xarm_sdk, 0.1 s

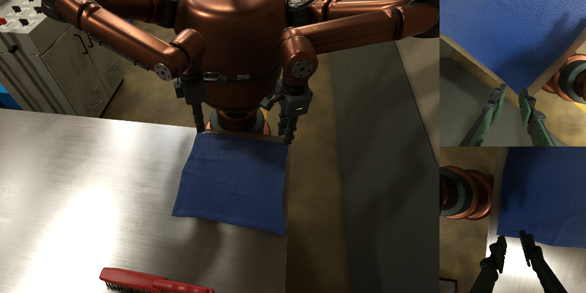R 449 -51 105, 0 -1 -100, 91 41 0, 28. L 458 221 99, 0 1 -100, -92 -40 0, 28. Camera 1038 165 759, -60 -16 -78, -18 98 -6
right.set_servo_cartesian([449.2, -51.2, 105.2, -179.8, 0.3, 114.0])
right.set_gripper_position(175)
left.set_servo_cartesian([457.6, 221.0, 99.0, -179.8, 0.4, -66.2])
left.set_gripper_position(174)

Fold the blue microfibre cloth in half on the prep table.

right.set_servo_cartesian([435.1, -39.6, 77.9, -179.9, -0.2, 98.5])
left.set_servo_cartesian([440.8, 204.0, 75.6, -179.9, -0.1, -81.7])
